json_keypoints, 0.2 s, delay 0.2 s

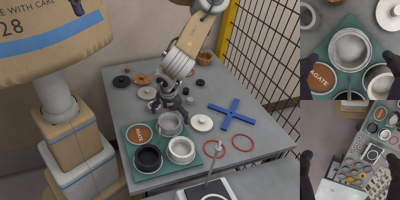R 282 -35 586, 0 0 -100, 0 100 0, 126, tips 0 -74 146, 0 74 147. L 238 321 86, -9 19 -98, 90 43 0, 114, tips 0 66 146, 0 -65 147. Base. Camera 660 -111 740, -57 45 -69, 63 78 -1
{"right": {"points": [282.0, -34.6, 705.9, 281.8, -107.9, 586.1, 281.7, 38.2, 585.7], "thumb": [0.0, -74.4, 146.1], "index": [0.0, 73.6, 146.7]}, "left": {"points": [248.1, 298.7, 203.0, 298.4, 350.3, 85.9, 177.5, 291.9, 85.3], "thumb": [0.0, 65.9, 146.1], "index": [0.0, -65.0, 147.0]}, "base": [0.0, 0.0, 0.000]}

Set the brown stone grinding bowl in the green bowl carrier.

{"right": {"points": [281.8, -34.6, 705.9, 281.7, -107.8, 586.0, 281.7, 38.3, 585.8]}, "left": {"points": [223.6, 346.6, 226.3, 273.5, 399.4, 109.5, 151.0, 344.9, 109.6]}}
